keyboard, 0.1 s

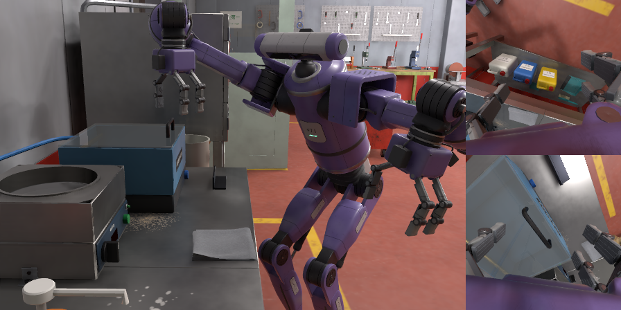R -157 183 1177, 0 100 0, 71 0 -70, 128. L 329 339 825, -24 97 9, 47 20 -86, 128. Camera 425, 0 25 97, 100 -1 0

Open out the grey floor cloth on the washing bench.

L> a16 f4 w1 e2 j1
